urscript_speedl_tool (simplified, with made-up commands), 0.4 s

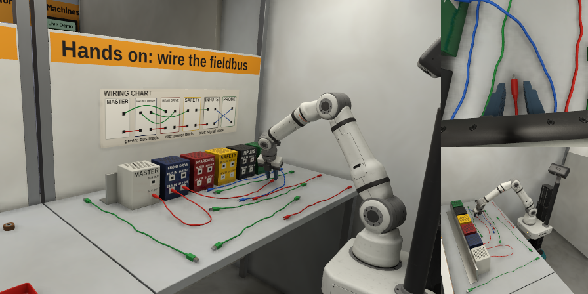R 281 480 1588, 24 88 41, 86 0 -51, 28. Base. Camera 510, 1 21 98, 100 -6 0

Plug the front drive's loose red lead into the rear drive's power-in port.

speedl(in_tool([-0.012, -0.003, 0.019, 0.00, 0.00, 0.00]), a=5)
rq_move(191)
set_base([0.000, 0.000, 0.000])
